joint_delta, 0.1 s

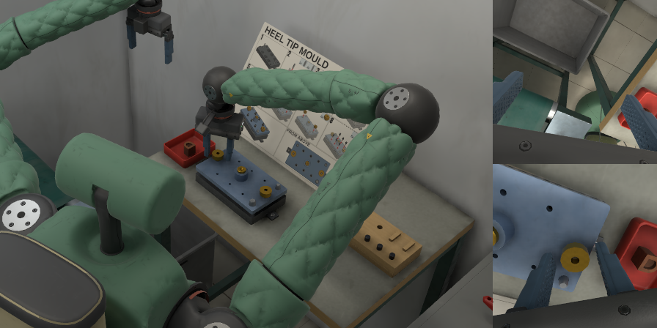R joints 127 14 -113 112 -60 67 66, 591 127 71, -1 0 -100, -32 95 0, 45. L joints 103 64 -79 102 100 -110 41, 719 439 183, 1 0 -100, 0 -100 0, 110. Torso joints 451. Camera -594 -631 1283, 65 37 -66, 54 -84 6

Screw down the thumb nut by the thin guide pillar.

R476510526501477521361500
